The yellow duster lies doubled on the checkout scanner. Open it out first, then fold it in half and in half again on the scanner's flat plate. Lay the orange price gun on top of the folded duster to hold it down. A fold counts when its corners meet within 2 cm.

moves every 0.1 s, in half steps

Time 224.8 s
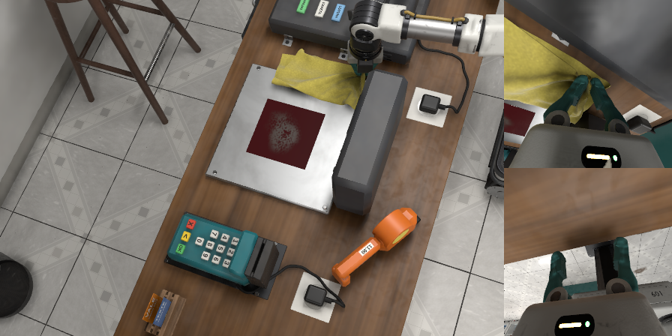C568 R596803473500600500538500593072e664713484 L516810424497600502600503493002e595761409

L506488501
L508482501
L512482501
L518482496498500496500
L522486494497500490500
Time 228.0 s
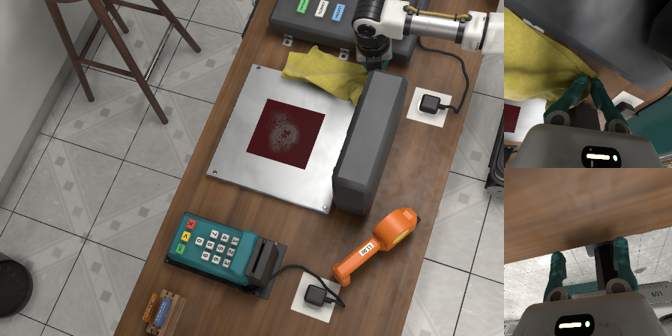C568 R596803473500600500538500593072e664713484 L523807422509600497599491493002e596758407

L502510502
L498506504500500504500
L494504504501500506500
L492502505503500508500
L492504505503500508500
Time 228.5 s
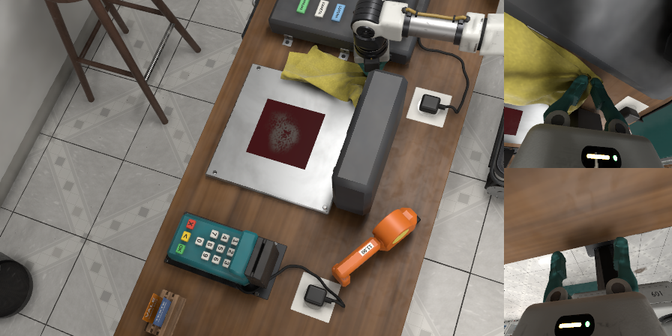C568 R596803473500600500538500593072e664713484 L521809423506600498600494493002e595759407

L494504504503500508500
L494506504503500508500
L496504502
L498504502500500504500
L502502502500500504500
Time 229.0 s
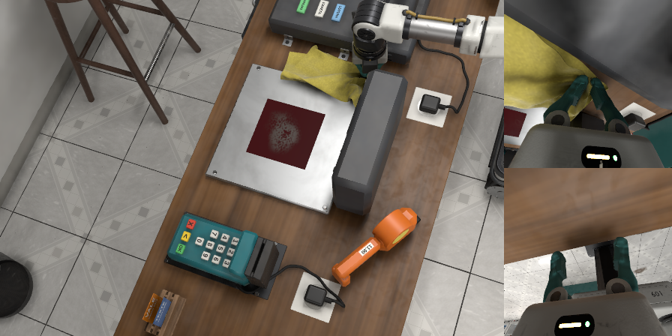C568 R596803473500600500538500593072e664713484 L519811424501600499600499493002e596759406

hold
hold
hold
hold
L502500500
L502502500
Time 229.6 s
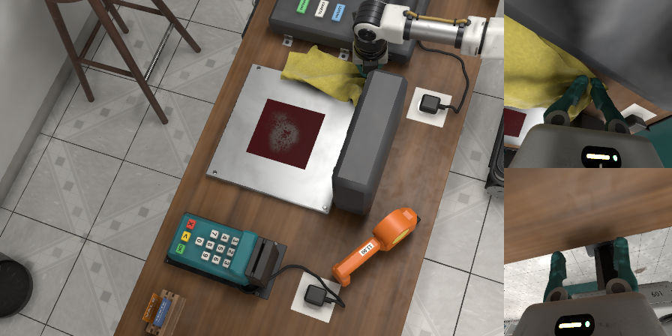C568 R596803473500600500538500593072e664713484 L519811424500600500600500493002e596759404

L502504500
L504504500498500498500
hold
hold
hold
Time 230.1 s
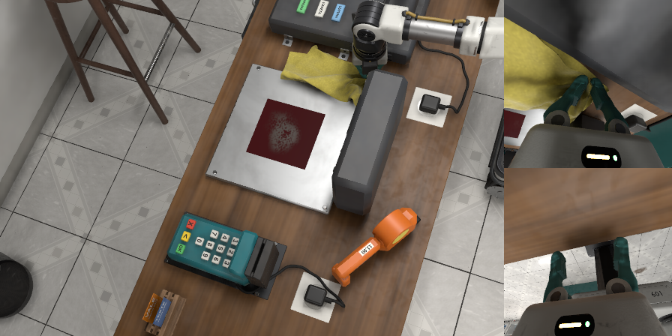C568 R596803473500600500538500593072e664713484 L519812424501600499600499493002e595760405

L506500499500500502520
L510500499
L512500497
L512500497
L510500497e504486496
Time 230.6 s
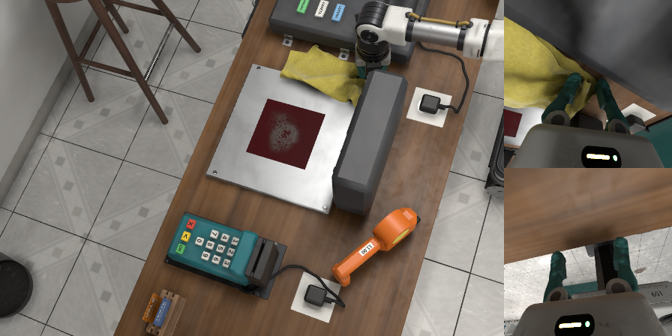C568 R596803473500600500538500593072e664713484 L521812423500600499600500493022e596757402

L510500497498500500500e504488496
hold
hold
hold
L504494502
L504486502
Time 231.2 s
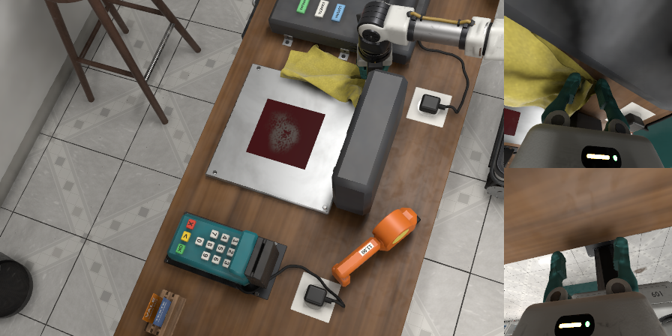C568 R596803473500600500538500593072e664713484 L521812422500600498600500493022e597755401

L502476502
L502468502502500500500
L498464502502496502500
L494462503500490504500
L484460501501482508500
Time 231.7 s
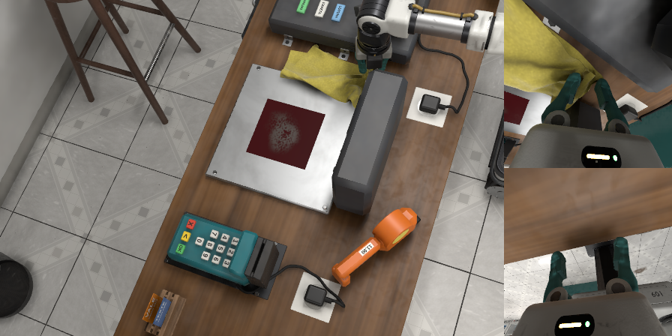C568 R596803473500600500538500593072e664713484 L520804423499600499600501498022e597753403

L476460500501474512500
L472470498503468516500
L472480498505466516500
L472490500507466515500
L474494500507466515500
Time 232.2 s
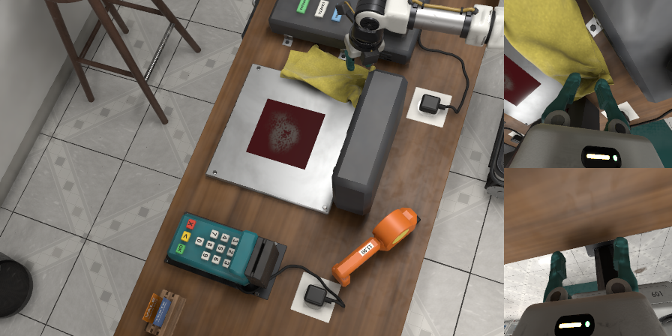C568 R596803473500600500538500593072e664713484 L512798422486599502596513526022e597754407

L474496500508466517500
L474496500508466517500
L474496498508466517500
L474496498508466517500
L474494498506466518500
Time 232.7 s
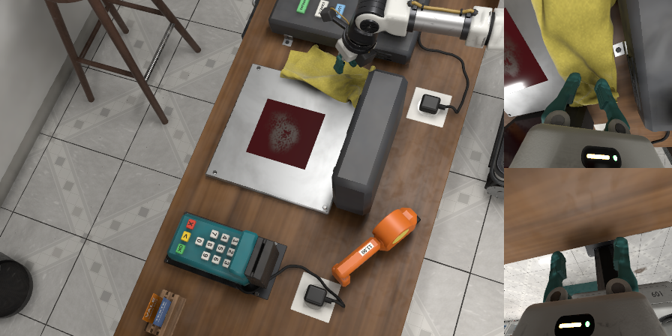C568 R596803473500600500538500593072e664713484 L504798422472596502581523555022e597754406

L474494500507468515500
L476496502509468515500
L476498504513470515500
L476498502515470517500
L478500504517470515500
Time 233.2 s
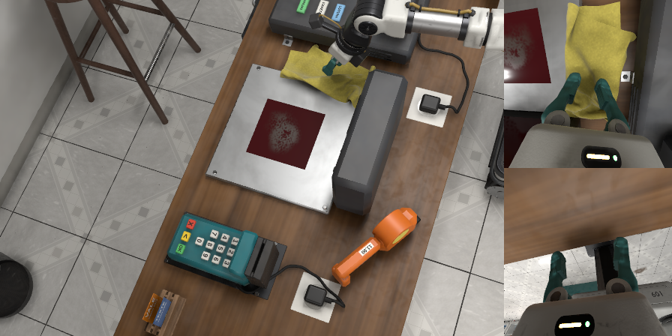C568 R596803473500600500538500593072e664713484 L497798422460591502559524577022e596756407

L478500504519470514500
L478500506519472514500
L478500506519472514500
L478500506519470514500
L478498504519470516500
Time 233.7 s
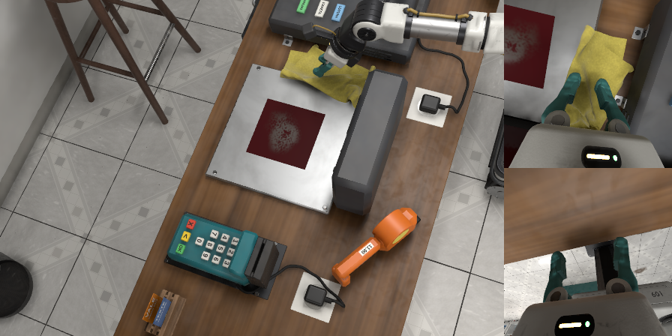C568 R596803473500600500538500593072e664713484 L491799423448585506534515593022e596758407

L476498504519470516500
L478498504519472514500
L478500504519474514500
L484500503515478513500
L490498503511482509500
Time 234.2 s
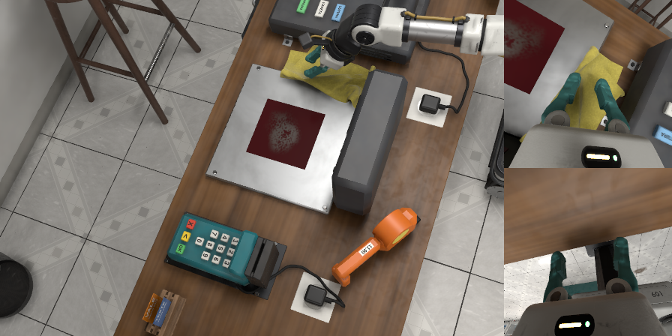C568 R596803473500600500538500593072e664713484 L485799424438578505511502599022e595759407

L496496502
hold
hold
hold
L498510504500500504478
L493522509501500506500
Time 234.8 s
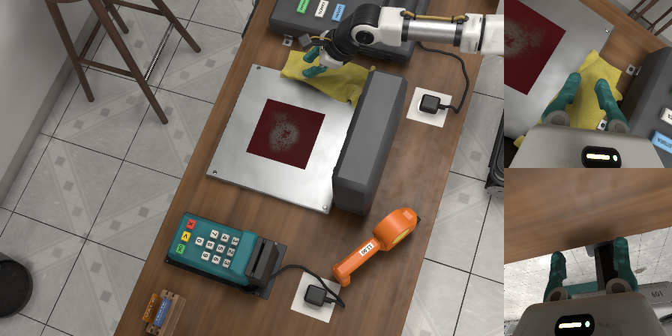C568 R596803473500600500538500593072e664713484 L484800424436577505508500600022e595760408

L491528507501498508500
L492526503501496508500
L496520494501492506500
L497514492501492506500
L497510490499490506500
